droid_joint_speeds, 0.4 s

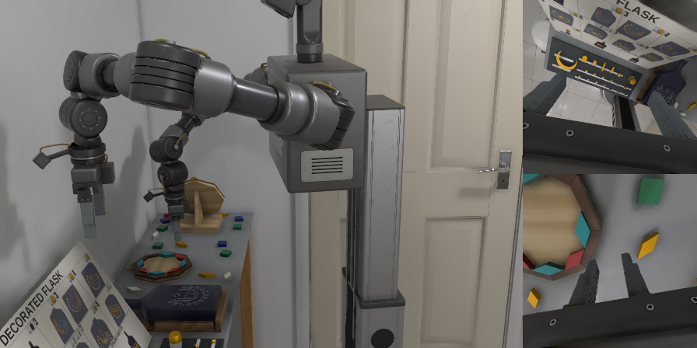R joints 71 55 -109 102 -58 -17 130, 414 -394 69, 0 0 -100, 7 -100 0, 32. L joints 115 37 -108 100 -84 19 151, 531 292 395, 0 0 -100, 0 -100 0, 110. Torso joints 931. Base. Camera 309 1408 814, -9 -95 -29, -99 10 -3

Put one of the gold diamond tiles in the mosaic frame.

[-0.03, 0.17, 0.01, -0.10, 0.07, 0.08, 0.31, 0.71, -0.01, 0.00, 0.00, 0.00, 0.01, -0.01, 0.00, 0.00, 0.006, 0.000, 0.000, 0.000]
